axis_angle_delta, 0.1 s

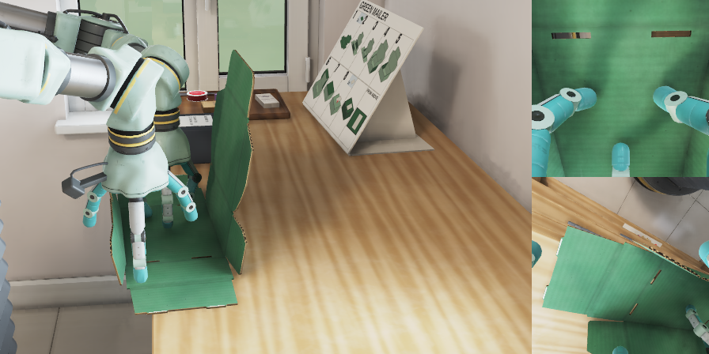R 461 -239 875, 1 25 -97, 1 97 25, 142, tips 0 -82 147, 71 41 146, -71 41 146. L 497 17 803, -1 1 -100, 84 54 0, 62, tips 0 42 147, 30 -16 150, -36 -20 146. Base. Camera 495 -1341 1355, 12 93 -34, 99 -13 0

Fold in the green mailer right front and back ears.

right position: -0.1 0.3 -2.7; rotation: -0.35 0.83 -0.42 0.6; thumb: 0.0 0.0 -0.1; index: 0.0 0.0 0.0; middle: 0.0 0.0 0.0
left position: -0.1 0.1 -0.7; rotation: -0.51 -0.67 0.54 0.1; index: 0.0 0.0 0.0; middle: 0.0 0.0 0.0
base: 0.0 0.0 0.0
